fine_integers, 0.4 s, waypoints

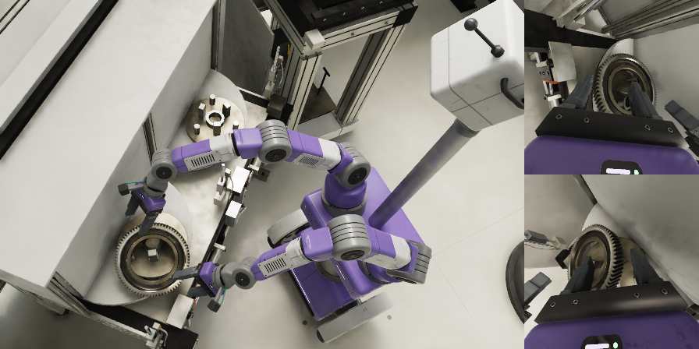R 689 -289 880, 53 22 -82, 18 -97 -14, 66. L 633 -70 820, 70 -34 -63, 28 -67 68, 65. Camera 725 246 2221, -30 -35 -89, -88 45 12
68867,-28850,88000,-28230,-1937,-8390,6599,63252,-7036,81986,22843,7245,8282,6524

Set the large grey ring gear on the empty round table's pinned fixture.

71520,-28465,85046,-28467,-2082,-7857,6599,65139,-7757,75983,20704,8652,7623,6524
